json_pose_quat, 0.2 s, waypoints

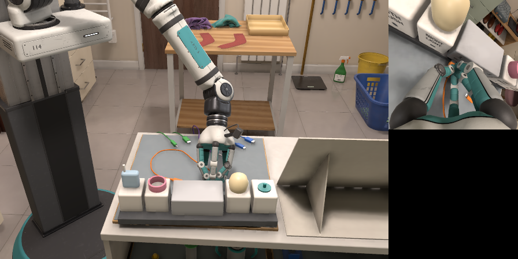R 750 145 910, 48 -52 -71, -84 -49 -22, 5, tips 0 -3 145, 10 1 147, 1 9 146, -9 18 144, -15 -10 144. Base. Camera 1299 -415 1560, -63 56 -53, 67 75 0
{"arm": {"position": [0.750, 0.145, 0.910], "rotation": [0.095, 0.779, -0.497, 0.370], "gripper": 0.005, "thumb": [0.000, -0.003, 0.145], "index": [0.010, 0.001, 0.147], "middle": [0.001, 0.009, 0.146], "ring": [-0.009, 0.018, 0.144], "little": [-0.015, -0.010, 0.144]}, "base": [0.000, 0.000, 0.000]}

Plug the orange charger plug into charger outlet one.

{"arm": {"position": [0.751, 0.144, 0.912], "rotation": [0.092, 0.781, -0.494, 0.370], "gripper": 0.000, "thumb": [0.000, 0.005, 0.140], "index": [-0.007, 0.003, 0.136], "middle": [-0.005, -0.007, 0.136], "ring": [-0.007, 0.009, 0.140], "little": [-0.010, -0.003, 0.140]}}
